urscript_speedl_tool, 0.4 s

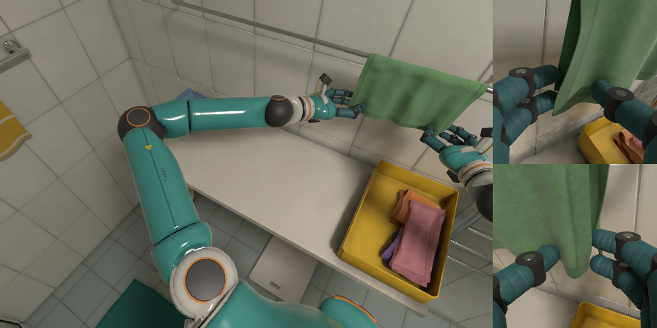R 446 489 466, 6 24 97, 99 13 -9, 23, tips 0 -21 145, 12 20 146, -12 19 146. L 273 494 578, 91 21 36, 40 -15 -91, 24, tips 0 21 146, 12 -21 147, -12 -20 147. Base. Camera 1667, -2 79 61, 100 2 0

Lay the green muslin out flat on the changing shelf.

speedl(in_tool([0.000, 0.015, -0.009, 0.00, 0.00, 0.00]), a=5) # right
rq_move(207) # right
set_thumb([0.000, 0.000, 0.000]) # right
set_index([0.000, 0.000, 0.000]) # right
set_middle([0.000, 0.000, 0.000]) # right
speedl(in_tool([0.000, 0.000, 0.000, 0.00, 0.00, 0.00]), a=5) # left
rq_move(219) # left
set_thumb([0.000, -0.006, -0.001]) # left
set_index([0.000, 0.007, -0.001]) # left
set_middle([0.000, 0.009, -0.001]) # left
set_base([0.000, 0.000, 0.000])
